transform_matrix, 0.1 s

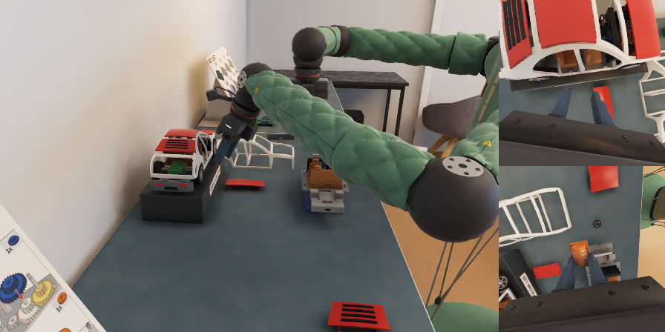R 626 198 1009, 0 -1 -100, -97 -25 1, 22. L 785 403 966, 42 -6 -91, -14 -99 0, 36. Camera 418 1312 1336, 29 -88 -38, -95 -32 1
right matrix: 0.246 -0.969 -0.005 0.626 -0.969 -0.246 -0.011 0.198 0.009 0.007 -1.000 1.009; gripper: 0.022
left matrix: 0.897 -0.136 0.421 0.785 -0.124 -0.991 -0.056 0.403 0.425 -0.002 -0.905 0.966; gripper: 0.036

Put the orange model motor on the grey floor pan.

right matrix: 0.239 -0.971 -0.004 0.594 -0.971 -0.239 -0.002 0.230 0.001 0.005 -1.000 1.009; gripper: 0.000
left matrix: 0.897 -0.136 0.421 0.785 -0.124 -0.991 -0.056 0.403 0.425 -0.002 -0.905 0.967
